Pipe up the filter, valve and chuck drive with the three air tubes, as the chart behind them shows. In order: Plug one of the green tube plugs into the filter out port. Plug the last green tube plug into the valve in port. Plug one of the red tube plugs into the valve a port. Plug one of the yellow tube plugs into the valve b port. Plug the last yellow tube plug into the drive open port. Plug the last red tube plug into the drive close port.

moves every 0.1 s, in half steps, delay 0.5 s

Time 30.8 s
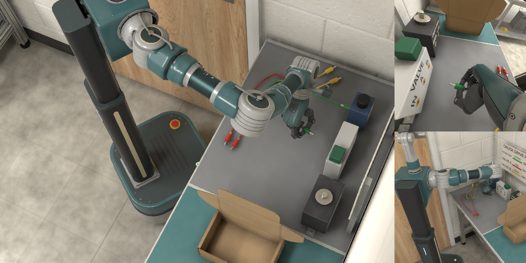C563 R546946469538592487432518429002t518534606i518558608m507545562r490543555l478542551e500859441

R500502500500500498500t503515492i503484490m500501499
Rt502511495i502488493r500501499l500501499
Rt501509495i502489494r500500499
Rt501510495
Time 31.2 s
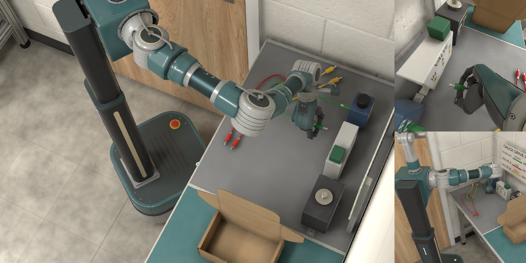C563 R554951472542591505451527417001t517535605i520557608m507545562r490543555l478542551e500859441

Rm500500501r500500501l500499501
hold
hold
R510496492500496500500
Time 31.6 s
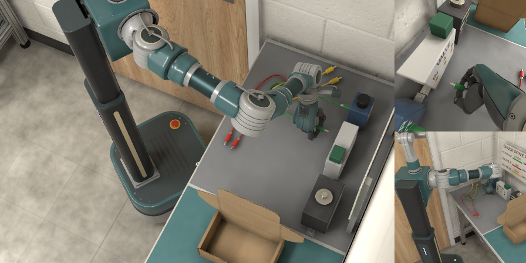C563 R555952472543590506452528417002t519534606i518557608m507546562r490544555l478542550e500859441

R524494486500494500500
R531494483500494500500
R528494487499494498500
R519496490
R512496495
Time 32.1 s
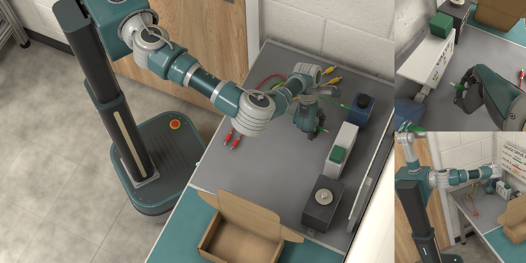C563 R555952472543590506452528417002t518534606i518558608m507546562r490544556l477542551e500859441

R507498496500500500500
R507498496
R507498496
R507498496
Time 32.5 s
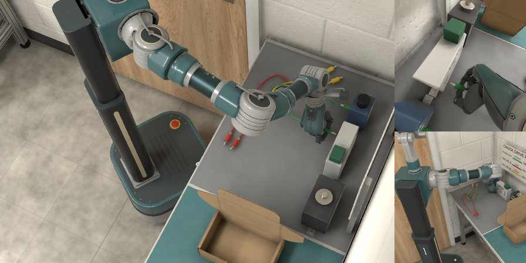C563 R561951468543590507456528414002t518534606i518558608m507546562r490544556l477542551e500859441

R505498497t501511495i503488493l501500500
Rt501514493i503485491
Rt501516491i500483489
Rt502518490i498481486
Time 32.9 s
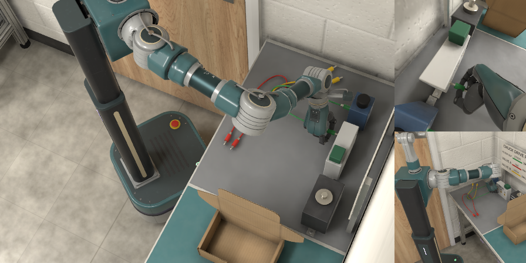C563 R563951467543590507456528414002t518534606i518558608m507546562r490544556l477542551e500859442

Rt504520488i503479485
Rt504522486i504478483
Rt503520488i504480485
Rt503516491i504483489m500500499r500500499l500500499
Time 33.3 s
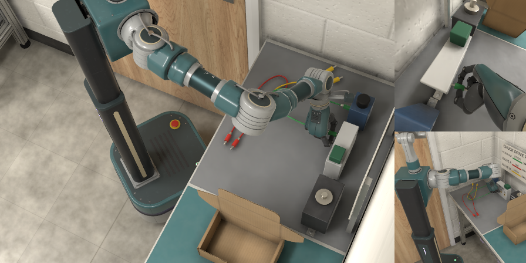C563 R564951466543590507456528415002t518534606i522558608m507546562r490544556l478542551e501860442

R498498500t502512494i503487492m500500498r500500498l500501499
R504498499t501509496i502489494m500500499r500500499
R509498498
R511498497t502511495i503487493m500500501r500500501l501499501
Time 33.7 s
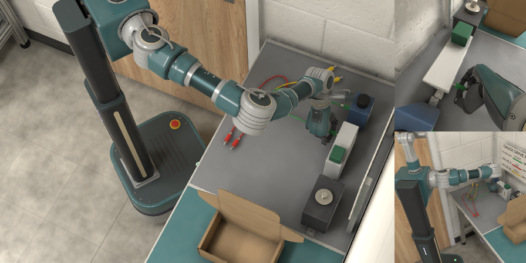C563 R565951467543590507456528414002t518535605i518557608m507546562r490544556l478542551e501859442

R511498497t502513493i503485491
R513498497t503516492i504483489
R515498498t504518490i504481487
R515498498t505520488i505479485
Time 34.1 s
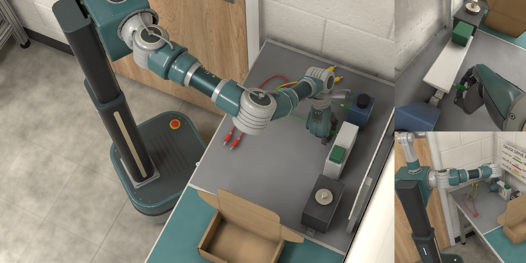C563 R565951467543590507456528414002t518534606i518558608m507546561r490544555l478543550e501859442

R515496498t505522487i505478484
R513498497
R514498495t505521488
R512496495t504521487
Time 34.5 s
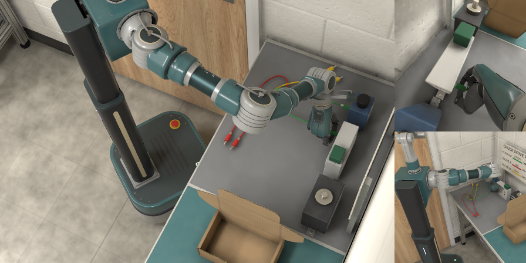C563 R566951466543590507456527414002t516535605i518558608m507546562r490544556l478542551e501860443

R502494499
R495496503
R490496506
hold
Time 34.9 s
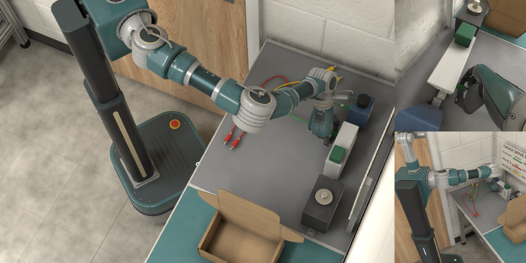C563 R567951466543590507456527414001t517535605i518558608m507546562r490544556l478542551e502860443

hold
Rt502517491i503482489
Rt501506497i501493497
Rt500499500i499500500
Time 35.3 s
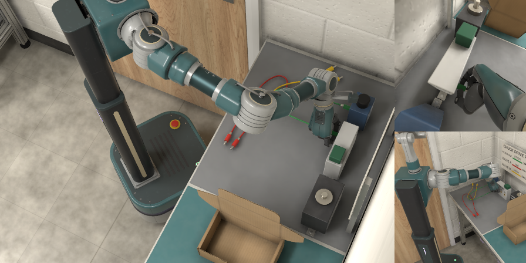C563 R567952466543590507456528414001t517535605i519558608m507546562r490544556l478542551e501860443

Ri500501499
Rt500498500i500501499
Rt500497500i500501499
Rt499494501i499505499m500499502r500499501l500499501
Rt499494500i499507499m500499505r500499502
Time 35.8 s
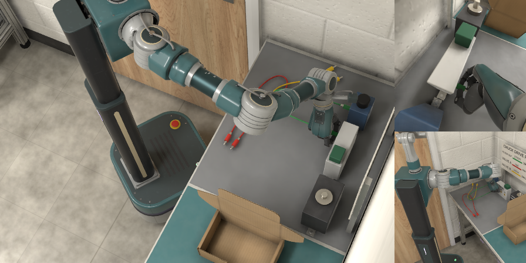C563 R567951466543590507456528414002t518535605i519558609m507546562r490544556l478542551e501860442

Rt500496500m500499506r500498506l500499504
Ri500502500m500500506r500499504
Rm500500506r500498506l501499506
R494490500m500499505r500499505l500500503
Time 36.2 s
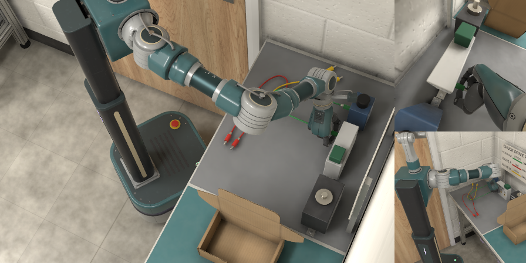C563 R566951466543590507456528414006t518532606i518562608m507546562r490544556l478542551e501860442

R491480504r500499503l500500503
R486466507500506500500m500500502r500500502
R479456509498514501500
R462458511495530503500
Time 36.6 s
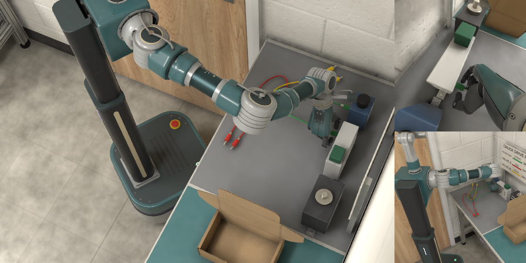C563 R566951466543590507456528414015t517527606i517568607m507544569r490541561l478540554e501860443

R442468510493546504500l501499501
R419484510491558504500e506496508
R402494510490564506500
R393500508492566508500
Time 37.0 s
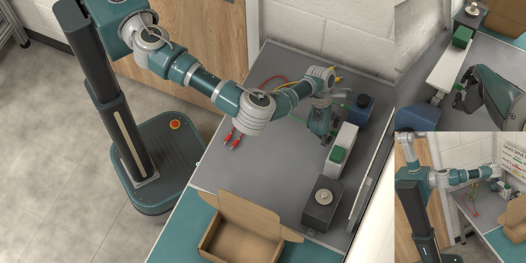C563 R565948467543590507455528415014t517526606i517568608m507544574r490540565l478540558e500859441

R389502507493566511500
R389504507493568511500
R389504507495568511500
R389504507497568512500
